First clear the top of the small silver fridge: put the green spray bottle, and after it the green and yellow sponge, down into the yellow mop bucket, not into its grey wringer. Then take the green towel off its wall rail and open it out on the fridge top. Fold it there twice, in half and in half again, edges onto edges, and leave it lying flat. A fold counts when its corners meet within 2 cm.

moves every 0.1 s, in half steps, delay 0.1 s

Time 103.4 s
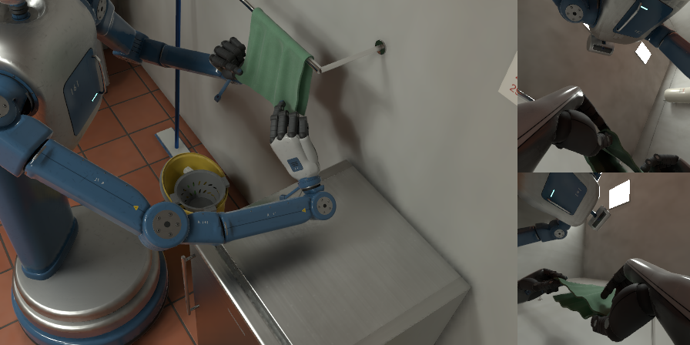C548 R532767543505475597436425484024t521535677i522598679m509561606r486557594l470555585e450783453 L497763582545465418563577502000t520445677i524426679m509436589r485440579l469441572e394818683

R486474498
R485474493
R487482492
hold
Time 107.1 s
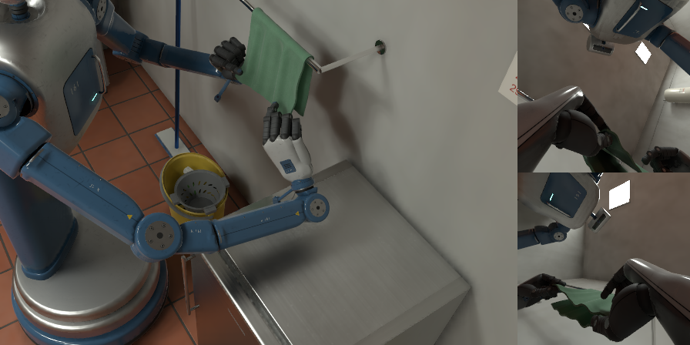C548 R527767540506475597436425484024t521535677i522598679m509561606r486557594l470555585e447784446 L497763582545465418563577502000t520445677i524426679m509436589r485440579l469441572e394818683

hold
hold
hold
hold
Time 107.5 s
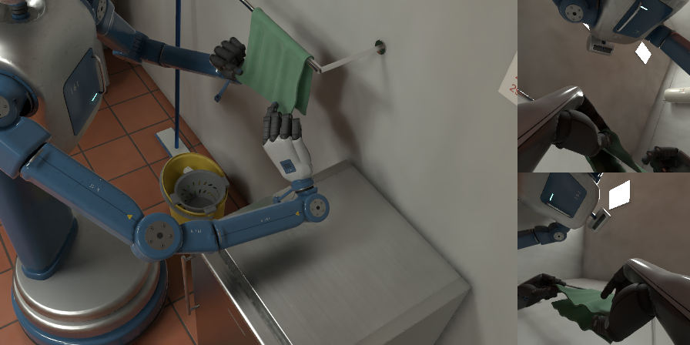C548 R527767540506475597436425484024t521535677i522598679m509561606r486557594l470555585e447784446 L497763582545465418563577502000t520445677i524426679m509436589r485440579l469441572e394818683

hold
hold
hold
hold
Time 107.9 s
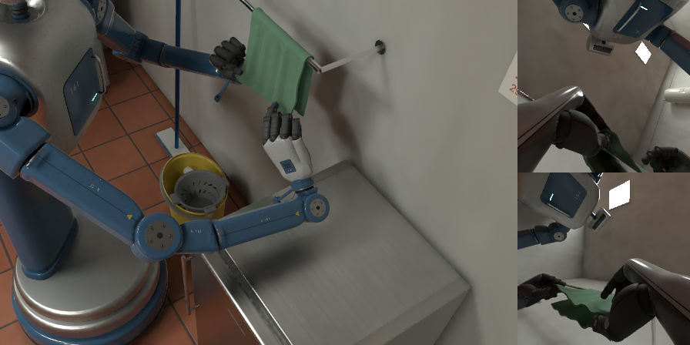C548 R527767540506475597436425484024t521535677i522598679m509561606r486557594l470555585e447784446 L497763582545465418563577502000t520445677i524426679m509436589r485440579l469441572e394818683

hold
hold
hold
hold
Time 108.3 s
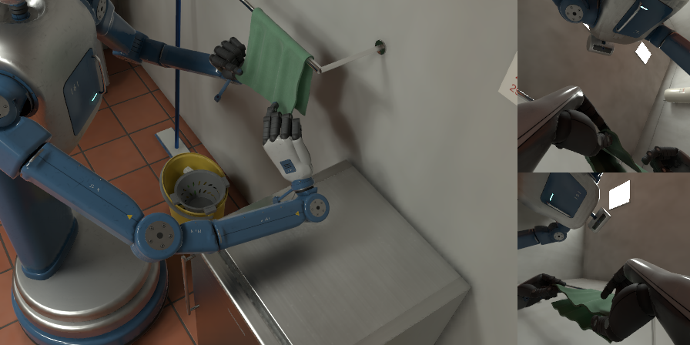C548 R527767540506475597436425484024t521535677i522598679m509561606r486557594l470555585e447784446 L497763582545465418563577502000t520445677i524426679m509436589r485440579l469441572e394818683

hold
hold
hold
R499488498
R502480499
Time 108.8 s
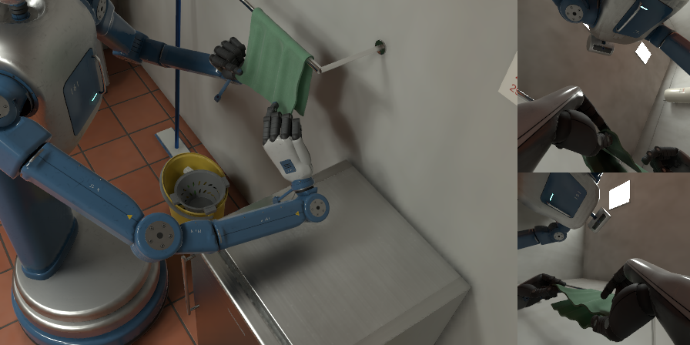C548 R527767540506475597436425484024t521535677i522598679m509561606r486557594l470555585e447784446 L497763582545465418563577502000t520445677i524426679m509436589r485440579l469441572e394818683

R502476499
R500478500
hold
R499492498
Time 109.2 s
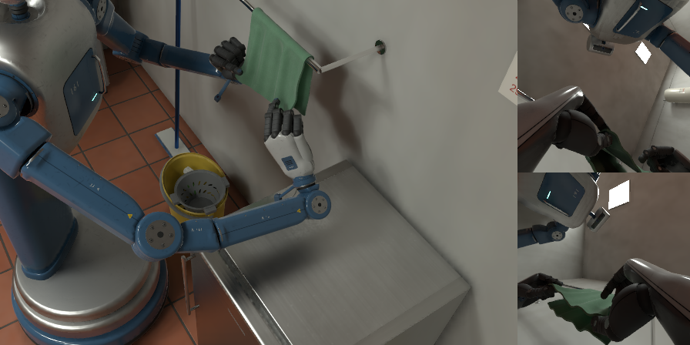C548 R528763540505476597436425484024t521535677i522598679m509561606r486557594l470555585e447782446 L497763582545465418563577502000t520445677i524426679m509436589r485440579l469441572e394818683

hold
hold
hold
hold
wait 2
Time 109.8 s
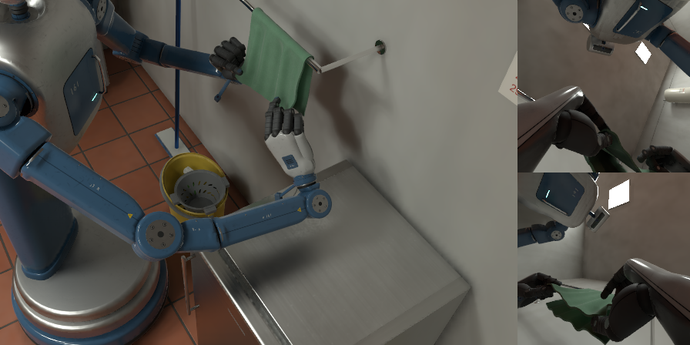C548 R528762540506475597436425484024t521535677i522598679m509561606r486557594l470555585e447782446 L497763582545465418563577502000t520445677i524426679m509436589r485440579l469441572e394818683

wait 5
R499498498t500503500i500496500
R499500498t500506500i500493500
R500502500
R500502500t500505500i500493500
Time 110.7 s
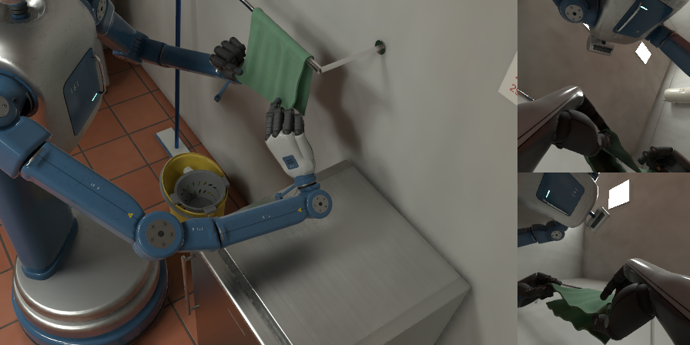C548 R528763540506475597436425484020t521537677i522595679m509561606r486557594l470555585e448782446 L497763582545465418563577502000t520445677i524426679m509436589r485440579l469441572e394818683

R500502500t500504500i500493500
R500502500t500504500i500493500
R499500498t500504500i501493500
Rt500505500i501493500
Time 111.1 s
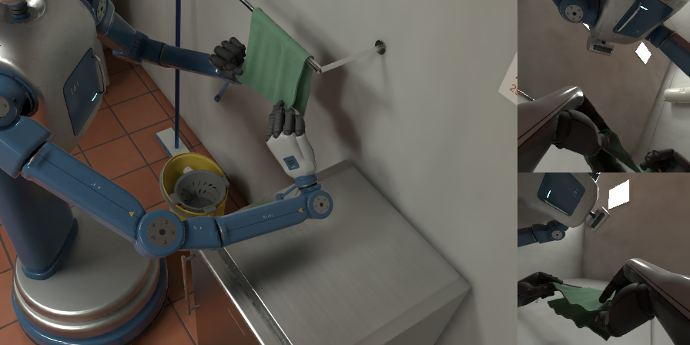C548 R529764541506475597436425484010t522543677i522586679m509562606r486557594l470555585e448782447 L497763582545465418563577502000t520445677i524426679m509436589r485440579l469441572e394818683

Rt500505500i501493500
Rt500505500i501493500
Rt500505500i501492499
R495498496t500505500i501492498
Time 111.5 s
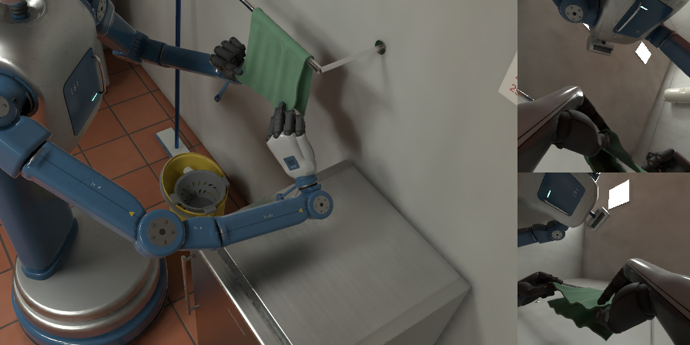C548 R529764541506475597436425484000t522550677i523577679m509562606r486557594l470555585e448782447 L497763582545465418563577502000t520445677i524426679m509436589r485440579l469441572e394818683

R486498491t499505500
R473498483t499506500
R468496479t500505499i500499500
R470498479t501512496i502488496m500500498r500500498l500500498
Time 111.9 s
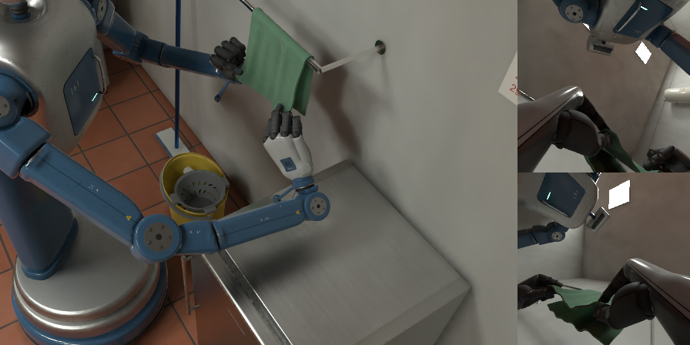C548 R526764539506476597436424485000t521553678i523575679m509562606r486557594l470555585e446783444 L497763582545465418563577502000t520445677i524426679m509436589r485440579l469441572e394818683

R481498487t502523492i504477491m500499495r500500496l501500496
R491498494t503531488i506469487r500500496
Rm500500495r500500496l501501496
Rm500500495r500500496l501501496
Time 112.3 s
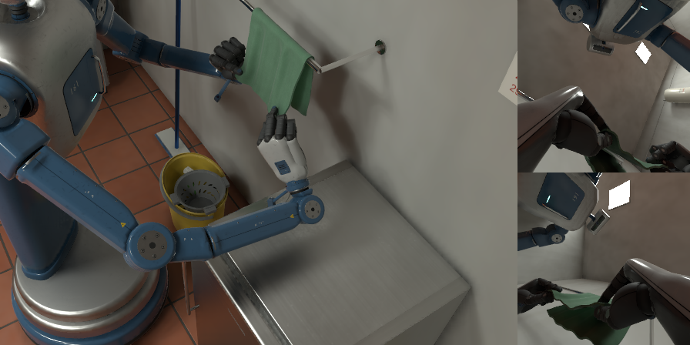C548 R523764537506476597436424485000t521553677i524573678m509561601r486557590l470556581e443785440 L497763582545465418563577502000t520445677i524426679m509436589r485440579l469441572e394818683

Rr500500496
Rm500500496r500501496l500501497 L496496498
Rm500500496r500501496l500501497
Rm500500496r500501496l500501497
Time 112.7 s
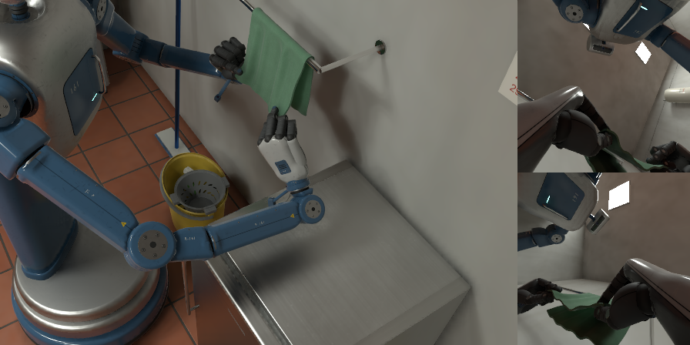C548 R523764537506475597436425485000t521553677i524573678m509561596r486557586l470557577e443784440 L497763582545465418563577502000t520445677i524426679m509436589r485440579l469441572e394818683

Rm500501496r499501496l500501497
Rr499501497
Rm500502498r499502498l500501498
Rm500502498l500501499
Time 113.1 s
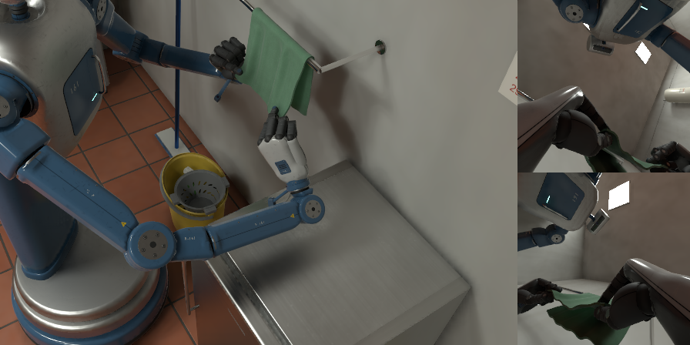C548 R523764537506475597436425484000t521553677i524573678m509562591r486558581l469559573e443784440 L497763582545465418563577502000t520445677i524426679m509436589r485440579l469441572e394818683

Rr500502499
Rr500502499
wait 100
R482494481502498506500 L482496478499502506500
R466492463503498515500 L467492457497506512500
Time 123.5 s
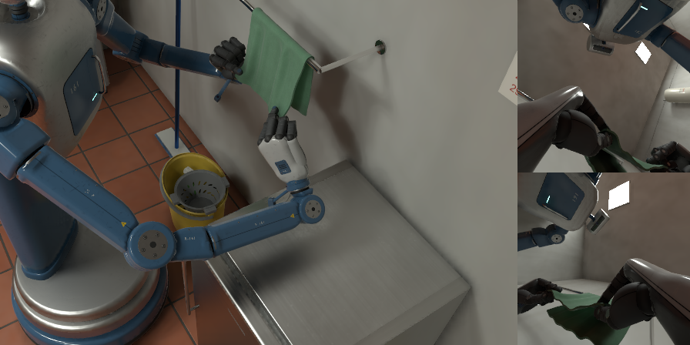C548 R523764537506475597436424484000t521553677i524573678m509564589r486561579l469559572e443784440 L497763582545465418563577502000t520445677i524426679m509436589r485440579l469441572e394818683

R446490438504498522500e445518424 L446488433494510519500
R432486423504496526500 L436486418492512523500
R427480412505498528500 L434482409493514525500
R428474411505500528500 L439474408496516525500
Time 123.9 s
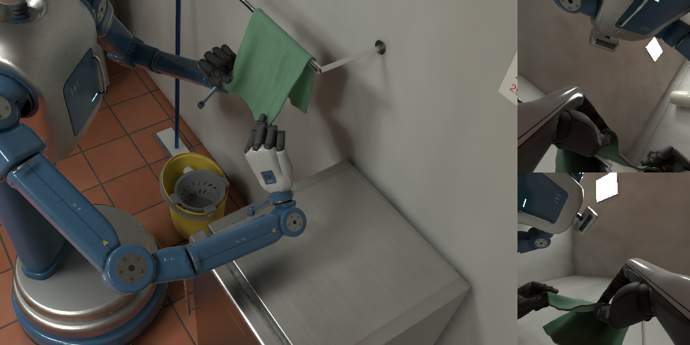C548 R513761525508475596450415482000t521553677i524573678m509564589r486561579l469559572e433787425 L487761568544468416551586494000t519445677i524426679m509436589r485440579l469441572e390821680

R430464410505504524500 L448462414498518521500
R433456410504508522500e401482404 L456454418501520519500
R436450411503512518500 L465448421503520515500
R438444411501514514500 L471444425507522513500
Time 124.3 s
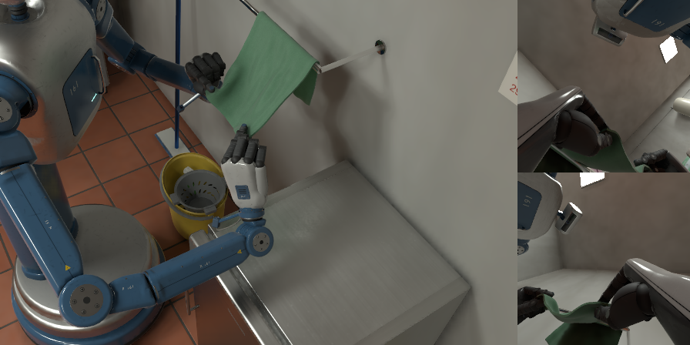C548 R500754507517475595464408483000t521553677i524572678m509564589r486561579l469559572e412787404 L477754550537474411537592488000t519445677i524426679m509436589r485440579l469441572e392824676

R440442413499514513500t504532488 L475442427505522511500
R440440413499514513500 L476440429505522511500
R441440415499516513500 L476440426507522513500
R441440415499516513500e392432435 L475440427508522511500
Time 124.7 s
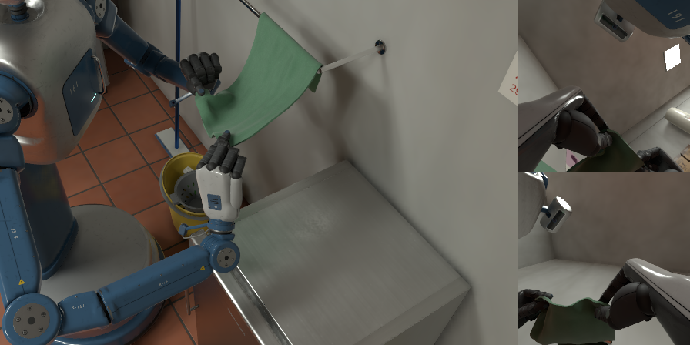C548 R490744491528478594471405487000t521553677i524572678m509564589r486561579l469559572e390778387 L472744536526479406528595487000t519445677i524426679m509436589r485440579l469441572e407823672

R442440416499516513500e392424442 L476440429507522510500
R442440416499516513500e390418451 L477440430505520511500
R443440418499516513500e392410460 L480440428507520513500
R445442417499516513500e391406468 L485440425507518513500
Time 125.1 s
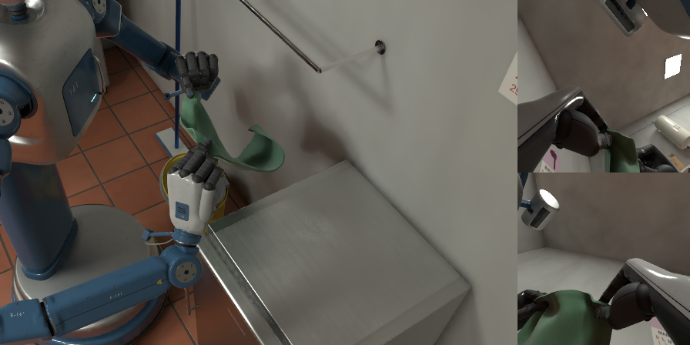C548 R478731471543484589480402492000t521553677i524572678m509564589r486561579l469559572e367762375 L466731518511486402517598488000t519445677i524426679m509436589r485440579l469441572e427819665

R451442415498518514500 L496440419508514511500
R458444412498520514500 L507444414509510513500
R470448411498522514500 L522448410509502513500
R482458414499522516500t504532488 L536456410512496513500
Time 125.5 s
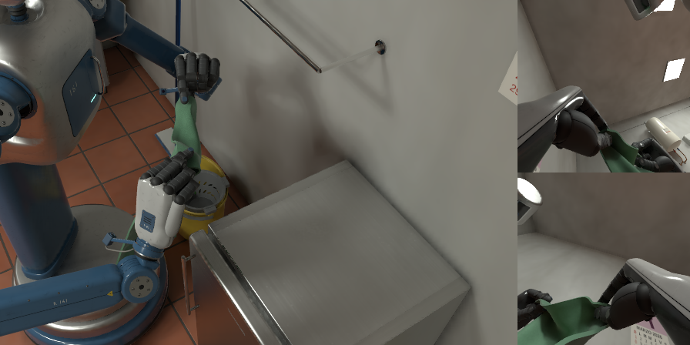C548 R470720452556490583489401495000t521553677i524572678m509564589r486561579l469559572e343740369 L465720500502493400507599493000t518445677i524427679m509436589r485439579l469441572e448814651

R495466422498522514500 L552464411514488512500
R507472428498522514500 L564472417513482511500
R518482436499522513500 L573480423511476509500
R524488441498522511500 L579486428513472508500
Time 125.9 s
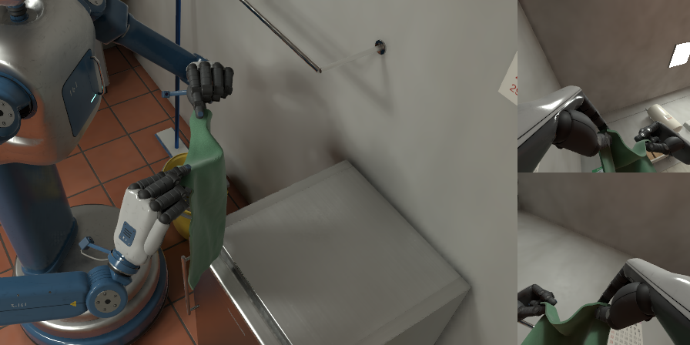C548 R470715437567497574498400498000t520553678i524572678m509564589r486561579l469559572e329723371 L475715483508501400500600501000t518445677i524427678m509436589r485439579l469441572e462808634

R529492447498522511500 L583490430516470508500
R534492451498522511500 L586492435513468508500e524484416
R540496456498520511500 L589494438513468508500e520484414
R545496460500518510500 L590494440512470506500e517482414
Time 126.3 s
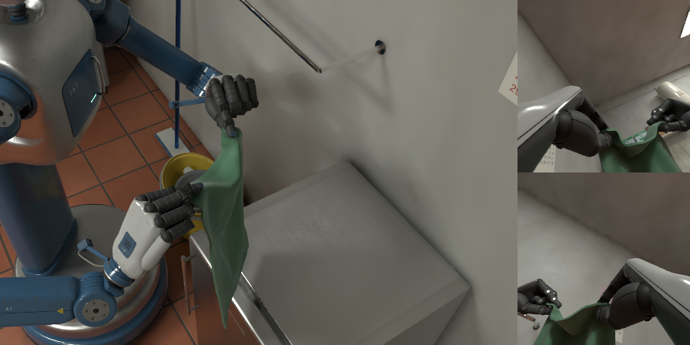C548 R477713423578505563508400498000t520553678i524572678m509564589r486561579l469559572e325718372 L495714467528512405492599511000t518445677i524427678m509436589r485439579l469441572e469804618

R552496463500518510500 L592494443512472506500
R554496466499518508500 L593494448511472505500
R556498472499516508500 L589496456509474506500
R555498477500514507500 L585496461509478506500
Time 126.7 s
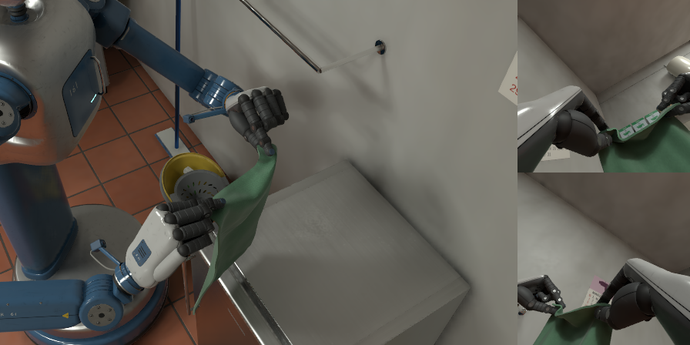C548 R488713414584511554514401498000t520553678i524572678m509564589r486561579l469559572e327721371 L514713455543522413486598517000t518445677i524427678m509436589r485439579l469441572e473799602

R559498482502512506500 L585496464508480504500
R563498484501512504500 L586496465506480505500e511470440
R567498486501510504500 L585498468505480504500
R569500487501510504500 L588498471505480504500
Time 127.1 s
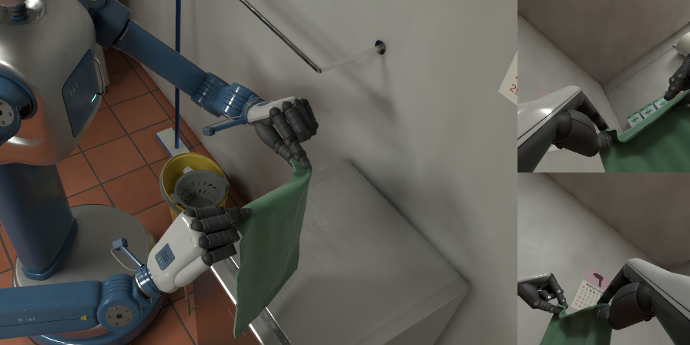C548 R501714409587514548518402496000t520553678i524572678m509564589r486561579l469559572e335729370 L532714447553528420479596520000t518446677i524427678m509436589r485439579l469441572e475793591

R572500490501510504500 L587498474505482504500
R573498492501510504500 L588498476505482504500e509462447
R574500493502508503500e576546502 L588498476505482504500e521444460
R574500493502508503500e578542505 L588498476505482504500e527432466
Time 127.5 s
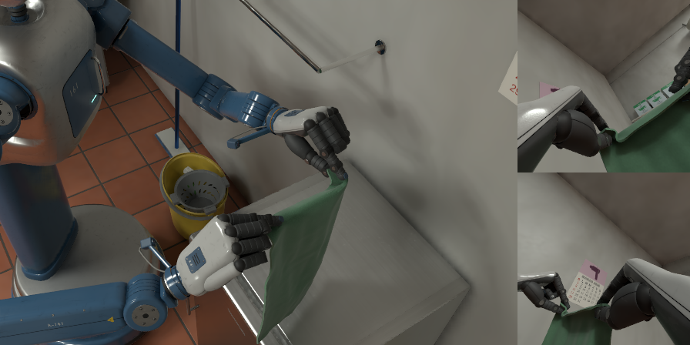C548 R516714406588517544522403494000t520553678i524572678m509564589r486561579l469559572e347739369 L551714440561533428474594521000t518446677i524427678m509436589r485439579l469441572e477787581

R575500495502508503500 L588496476505484504500e532420472
R574500493502510506500 L588498476507484503500e534410475
R576498492501510504500 L588496476507484503500e531400475
R574498493501508504500 L590496477505482504500e525394467
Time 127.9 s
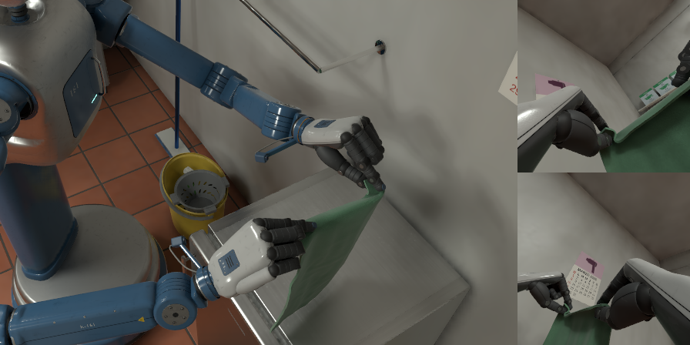C548 R530715404589519541524403492000t520553678i524572678m509564589r486561579l469559572e361746370 L567715435566537435469593522000t518446677i524427678m509436589r485439579l469441572e484771577

R575500495501508504500 L588496476505484504500e518388460
R573500495502508503500 L585496478505484504500e508392450
R561500495502508503500 L573494485504486502500e501402447
R545498497 L553494491504488502500e492428454
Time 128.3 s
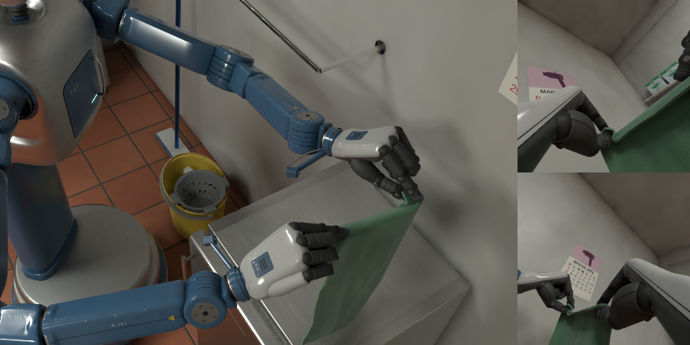C548 R547716401590522537527404489000t520553678i524572678m509564589r486561579l469559572e375749373 L588716429572542444464591522000t518446677i524427678m509436589r485439579l469441572e488750570

R524496502 L527492500e493456466
R507496507498504501500 L509492506
hold
R497496507500502500500
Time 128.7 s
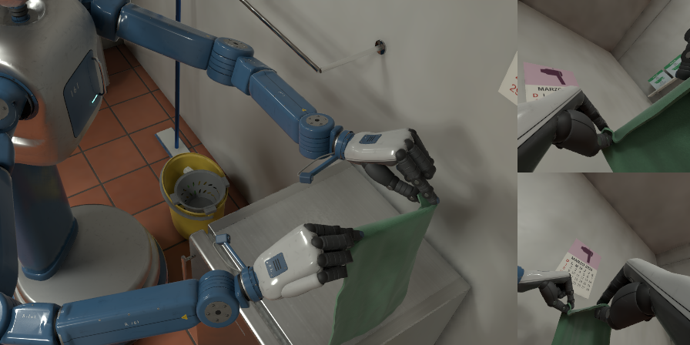C548 R552716400591523535528405488000t520553678i524572678m509564589r486561579l469559572e381750374 L593716428573543448462590522000t518446677i524427678m509436589r485439579l469441572e488740566

hold
hold
L498496504
hold
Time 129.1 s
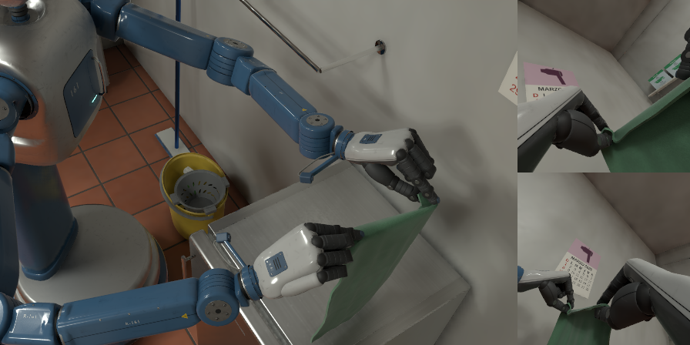C548 R552716401591523534528405488000t520553678i524572678m509564589r486561579l469559572e381751375 L594716428573543448462590522000t518446677i524427678m509436589r485439579l469441572e488740566

L497494507
R496496508 L498494511
R497496510 L498492511
L499494508
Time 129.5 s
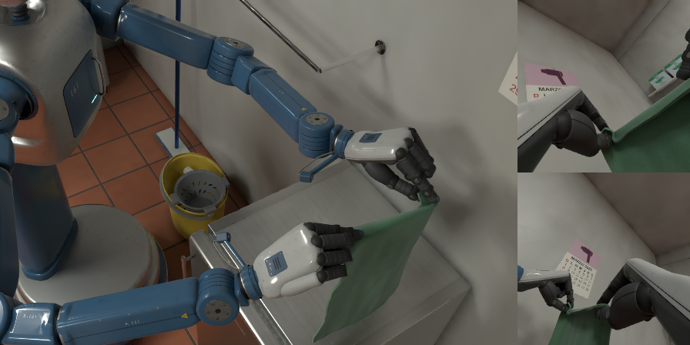C548 R552716401591523534528405488000t520553678i524572678m509564589r486561579l469559572e381751375 L593715428573543448462590522000t518446677i524427678m509436589r485439579l469441572e488740566

R496496505
hold
L498496504
hold
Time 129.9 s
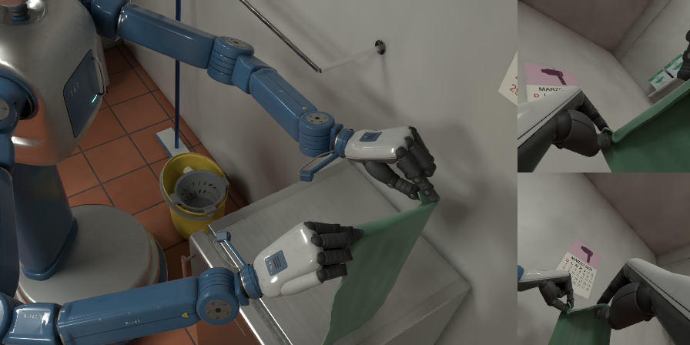C548 R552716401591522534528405488000t520553678i524572678m509564589r486561579l469559572e381752375 L593715428573543448462590522000t518446677i524427678m509436589r485439579l469441572e488740567

hold
hold
hold
hold
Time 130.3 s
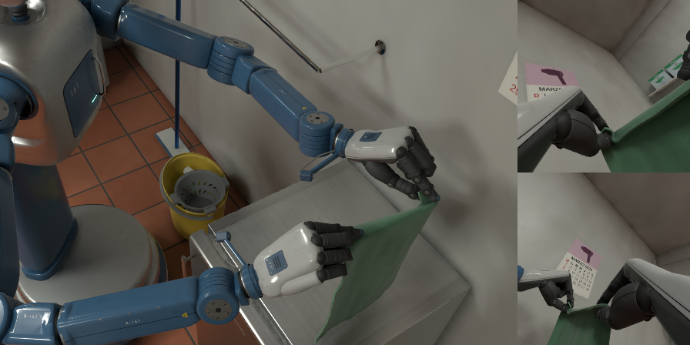C548 R552716401591522534528405488000t520553678i524572678m509564589r486561579l469559572e381752375 L594715429573543448462590522000t518446677i524427678m509436589r485439579l469441572e488740567

hold
hold
hold
hold
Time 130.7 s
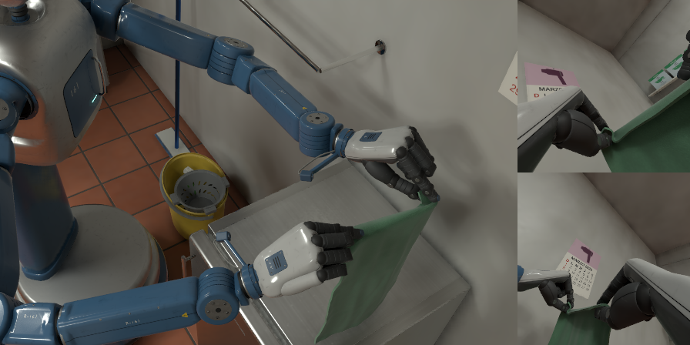C548 R552716401591522534528405488000t520553678i524572678m509564589r486561579l469559572e381752375 L594715429573543448462590522000t518446677i524427678m509436589r485439579l469441572e488740567

hold
hold
hold
hold
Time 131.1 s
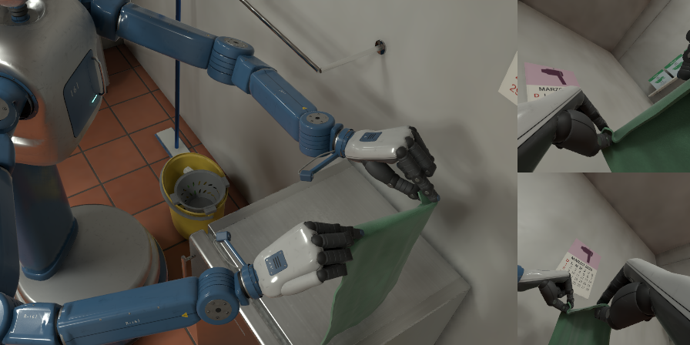C548 R552716401591522534528405488000t520553678i524572678m509564589r486561579l469559572e381752375 L594715429573543448462590522000t518446677i524427678m509436589r485439579l469441572e488740567

hold
hold
hold
hold
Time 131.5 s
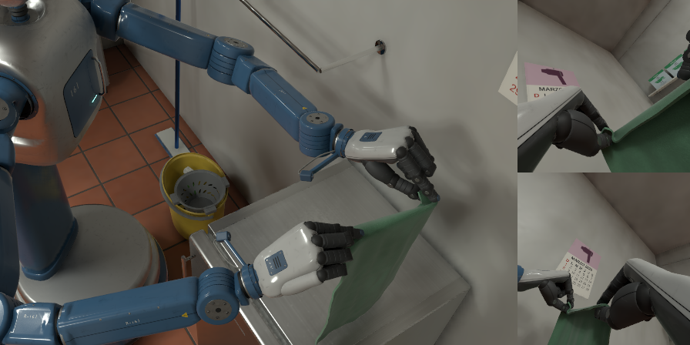C548 R552716401591522534528405488000t520553678i524572678m509564589r486561579l469559572e381752375 L594715429573543448462590522000t518446677i524427678m509436589r485439579l469441572e488740567

hold
hold
hold
hold
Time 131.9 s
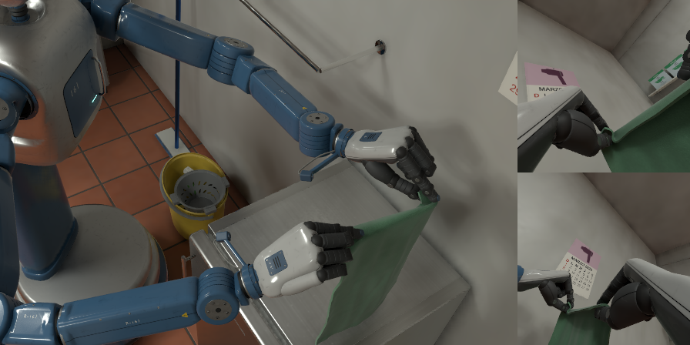C548 R552716401591522534528405488000t520553678i524572678m509564589r486561579l469559572e381752375 L594715429573543448462590522000t518446677i524427678m509436589r485439579l469441572e488740567

hold
hold
hold
hold
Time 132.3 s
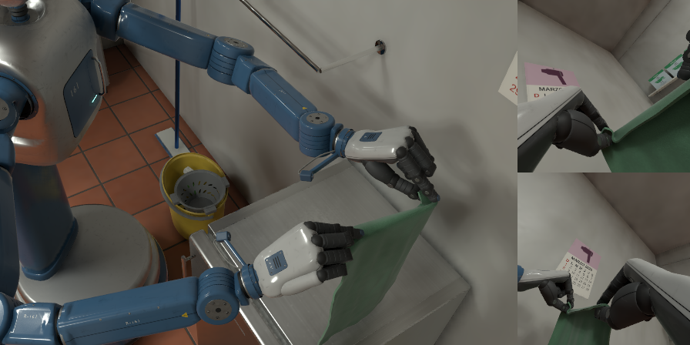C548 R552716401591522534528405488000t520553678i524572678m509564589r486561579l469559572e381752375 L594715429573543448462590522000t518446677i524427678m509436589r485439579l469441572e488740567

hold
hold
hold
hold
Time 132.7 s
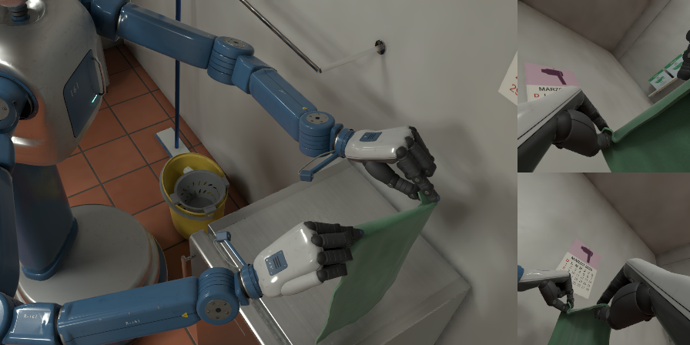C548 R552716401591522534528405488000t520553678i524572678m509564589r486561579l469559572e381752375 L594715429573543448462590522000t518446677i524427678m509436589r485439579l469441572e488740567

hold
hold
hold
hold
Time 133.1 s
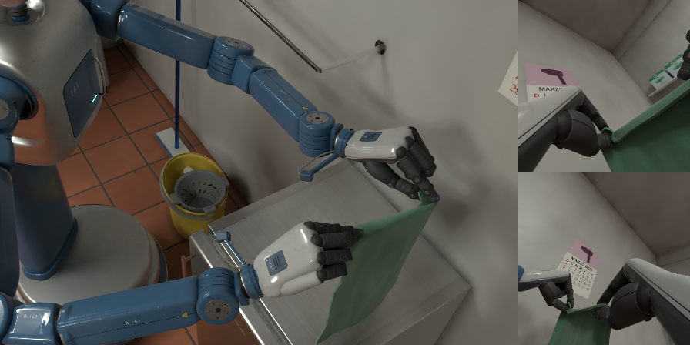C548 R552716401591522534528405488000t520553678i524572678m509564589r486561579l469559572e381752375 L594715429573543448462590522000t518446677i524427678m509436589r485439579l469441572e488740567

hold
hold
hold
hold
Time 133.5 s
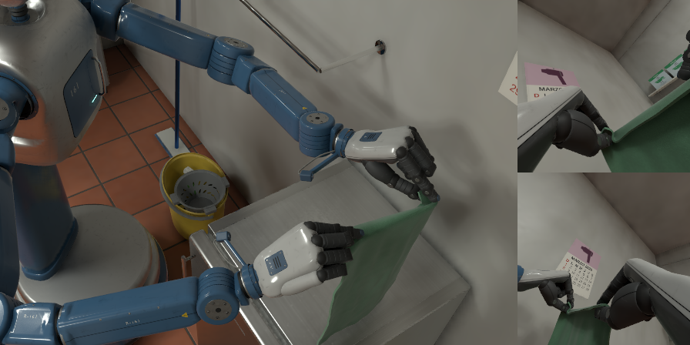C548 R552716401591522534528405488000t520553678i524572678m509564589r486561579l469559572e381752375 L594715429573543448462590522000t518446677i524427678m509436589r485439579l469441572e488740567

hold
hold
hold
hold
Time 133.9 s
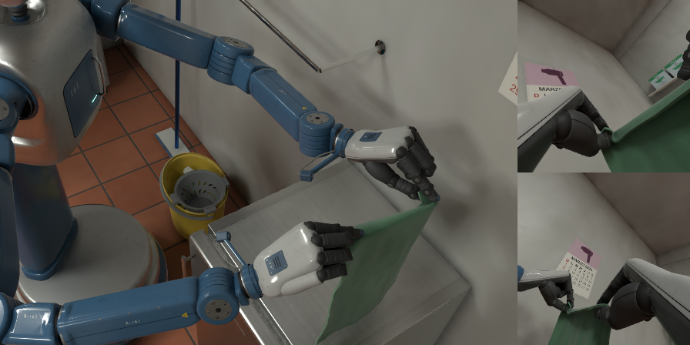C548 R552716401591522534528405488000t520553678i524572678m509564589r486561579l469559572e381752375 L594715429573543448462590522000t518446677i524427678m509436589r485439579l469441572e488740567

R489504515 L489504515498494494500e498512497
R478512528 L480514527496486488500e501518509
R472520543 L469526539494478482500e504522519
R467524551 L466530545493476480500e504518519
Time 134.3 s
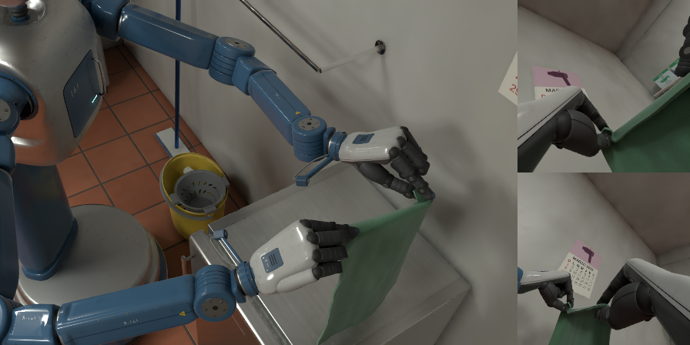C548 R550718404591523534528405488000t520553678i524572678m509564589r486561579l469559572e380755375 L591717432579539452466592518000t518446677i524427678m509436589r485439579l469441572e489742569

R465534555 L464538549494482482500e504530526
R465540555501500502500 L467542551e505538538
R467546556502500506500 L470550554498506501500e510540562
R467550556502500506500 L474554556499518508500e513534582
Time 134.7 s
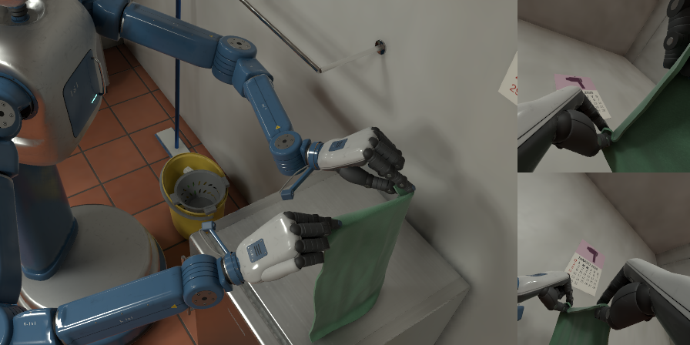C548 R543725414591524534529405487000t520553678i524572678m509564589r486561579l469559572e376770379 L585725442586529459474596512000t518446677i524427678m509436589r485439579l469441572e491748578

R466556559503500508500 L475560560502528513500
R463562561503500508500 L472564564502532516500
R461566563503500508500 L469566567501536519500
R462566560504500509500 L469570567501538519500e500522609
